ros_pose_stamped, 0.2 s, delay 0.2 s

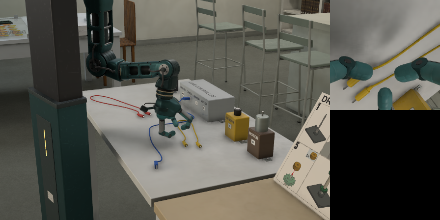R 246 -215 894, 48 3 -88, 87 6 48, 29, tips 0 -25 137, 19 11 136, -18 11 137. Base. Camera -766 -1449 1538, 57 75 -34, 79 -61 0
pose: {position: {x: 0.2457, y: -0.2146, z: 0.8941}, orientation: {x: 0.663, y: 0.706, z: 0.181, w: 0.171}}
gripper: {position: 0.0288}
thumb: {thumb_x: 0.0000, thumb_y: -0.0252, thumb_z: 0.1369}
index: {index_x: 0.0188, index_y: 0.0108, index_z: 0.1361}
middle: {middle_x: -0.0183, middle_y: 0.0106, middle_z: 0.1365}
base: {forward: 0.0000, left: 0.0000, turn_left: 0.000}

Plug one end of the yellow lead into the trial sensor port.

pose: {position: {x: 0.2563, y: -0.2273, z: 0.8919}, orientation: {x: 0.656, y: 0.717, z: 0.176, w: 0.159}}
gripper: {position: 0.0241}
thumb: {thumb_x: 0.0000, thumb_y: -0.0215, thumb_z: 0.1356}
index: {index_x: 0.0167, index_y: 0.0098, index_z: 0.1351}
middle: {middle_x: -0.0161, middle_y: 0.0095, middle_z: 0.1354}
